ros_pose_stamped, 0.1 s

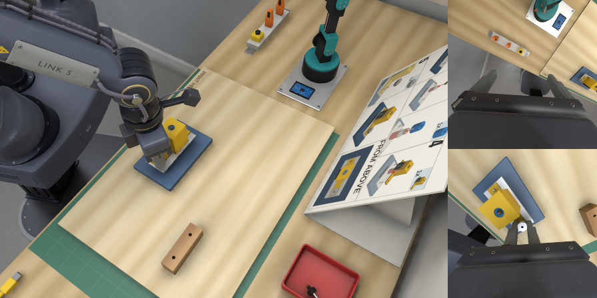R 383 -168 824, 0 0 -100, 59 -81 0, 18. L 512 252 1021, 0 0 -100, 0 -100 0, 110. Base. Camera 604 -531 1459, -12 53 -84, 98 19 -2
right_pose: {position: {x: 0.3831, y: -0.1676, z: 0.8240}, orientation: {x: -0.951, y: -0.308, z: 0.000, w: 0.001}}
right_gripper: {position: 0.0185}
left_pose: {position: {x: 0.5124, y: 0.2524, z: 1.0212}, orientation: {x: -1.000, y: 0.000, z: 0.001, w: 0.000}}
left_gripper: {position: 0.1100}
base: {forward: 0.0000, left: 0.0000, turn_left: 0.000}

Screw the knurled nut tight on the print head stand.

right_pose: {position: {x: 0.3825, y: -0.1676, z: 0.8235}, orientation: {x: -0.973, y: -0.233, z: 0.001, w: 0.001}}
right_gripper: {position: 0.0000}
left_pose: {position: {x: 0.5124, y: 0.2526, z: 1.0210}, orientation: {x: -1.000, y: 0.000, z: 0.000, w: 0.000}}
